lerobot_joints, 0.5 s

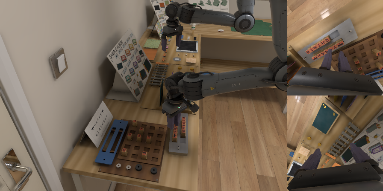R joints -15 4 -1 117 15 -102 32, 340 -272 210, 0 0 -100, 71 71 0, 94. L joints -24 7 1 103 -32 -77 -6, 269 243 80, 0 -1 -100, 63 78 -1, 24. Torso joints 771. Base. Camera 238 953 735, 18 -79 -58, -98 -20 -2
{"right_j1.pos": -15.1, "right_j2.pos": 3.8, "right_j3.pos": -1.5, "right_j4.pos": 116.6, "right_j5.pos": 15.3, "right_j6.pos": -101.8, "right_j7.pos": 32.2, "right_grip.pos": 100, "left_j1.pos": -23.5, "left_j2.pos": 6.5, "left_j3.pos": 0.9, "left_j4.pos": 102.6, "left_j5.pos": -31.8, "left_j6.pos": -77.3, "left_j7.pos": -6.2, "left_grip.pos": 25, "t1.pos": 770.7, "forward.pos": 0.0, "left.pos": 0.0, "turn_left.pos": 0.0}

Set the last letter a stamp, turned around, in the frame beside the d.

{"right_j1.pos": -15.1, "right_j2.pos": 3.8, "right_j3.pos": -1.4, "right_j4.pos": 116.6, "right_j5.pos": 15.3, "right_j6.pos": -101.8, "right_j7.pos": 32.2, "right_grip.pos": 100, "left_j1.pos": -21.2, "left_j2.pos": 3.8, "left_j3.pos": 0.9, "left_j4.pos": 101.0, "left_j5.pos": -21.9, "left_j6.pos": -79.3, "left_j7.pos": 3.2, "left_grip.pos": 25, "t1.pos": 770.7, "forward.pos": -0.1, "left.pos": 0.0, "turn_left.pos": 0.0}
